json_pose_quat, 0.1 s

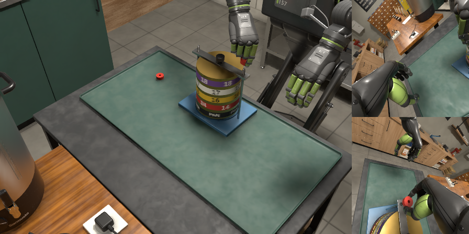R 508 103 269, 0 0 -100, 55 83 0, 14, tips 14 26 124, 15 64 126, 6 45 63, -10 43 56, -22 42 51. L 521 299 263, 0 0 -100, -100 6 0, 53, tips 15 -13 124, 21 -81 125, 4 -80 125, -13 -80 122, -27 -83 110. Camera 1241 614 899, -47 -54 -70, -73 68 -3
{"right": {"position": [0.508, 0.103, 0.269], "rotation": [0.001, -0.289, -0.957, 0.002], "gripper": 0.014, "thumb": [0.014, 0.026, 0.124], "index": [0.015, 0.064, 0.126], "middle": [0.006, 0.045, 0.063], "ring": [-0.010, 0.043, 0.056], "little": [-0.022, 0.042, 0.051]}, "left": {"position": [0.521, 0.299, 0.263], "rotation": [0.002, -0.684, 0.730, 0.000], "gripper": 0.053, "thumb": [0.015, -0.013, 0.124], "index": [0.021, -0.081, 0.125], "middle": [0.004, -0.080, 0.125], "ring": [-0.013, -0.080, 0.122], "little": [-0.027, -0.083, 0.110]}}

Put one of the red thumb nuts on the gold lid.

{"right": {"position": [0.509, 0.103, 0.267], "gripper": 0.000, "thumb": [0.015, 0.040, 0.120], "index": [0.017, 0.049, 0.121], "middle": [0.006, 0.044, 0.063]}, "left": {"position": [0.522, 0.299, 0.263], "thumb": [0.015, -0.012, 0.124]}}
